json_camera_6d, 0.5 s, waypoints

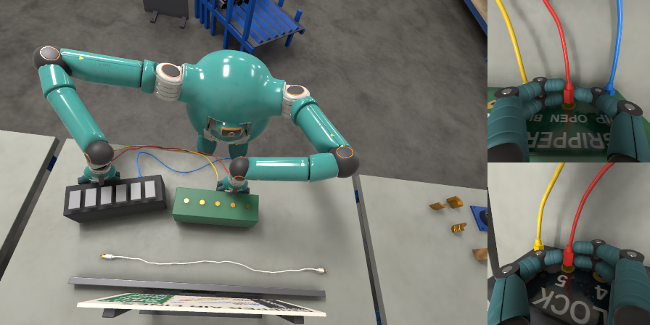R -526 79 860, -46 45 77, 84 -7 54, 12, tips 0 -15 128, 12 14 130, -12 14 131. L -48 119 930, -17 43 89, 98 14 12, 11, tips 0 15 128, 12 -13 130, -12 -14 130. Base. Camera 924, 17 -44 -88
{"right": {"position": [-0.526, 0.079, 0.860], "rotation": [-0.295, -0.890, 0.347, 0.838, -0.066, 0.542], "gripper": 0.012, "thumb": [0.000, -0.015, 0.128], "index": [0.012, 0.014, 0.130], "middle": [-0.012, 0.014, 0.131]}, "left": {"position": [-0.048, 0.119, 0.930], "rotation": [0.079, -0.893, 0.443, 0.983, 0.144, 0.115], "gripper": 0.011, "thumb": [0.000, 0.015, 0.128], "index": [0.012, -0.013, 0.130], "middle": [-0.012, -0.014, 0.130]}, "base": [0.000, 0.000, 0.000]}

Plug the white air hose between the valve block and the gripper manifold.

{"right": {"position": [-0.511, 0.026, 0.825], "rotation": [-0.017, -0.892, 0.451, 0.899, 0.184, 0.398], "gripper": 0.020, "thumb": [0.000, -0.019, 0.129], "index": [0.012, 0.018, 0.131], "middle": [-0.012, 0.018, 0.131]}, "left": {"position": [-0.018, 0.066, 0.882], "rotation": [-0.137, -0.903, 0.407, 0.976, -0.054, 0.210], "gripper": 0.020, "thumb": [0.000, 0.019, 0.130], "index": [0.012, -0.019, 0.131], "middle": [-0.012, -0.018, 0.130]}, "base": [0.000, 0.000, 0.000]}
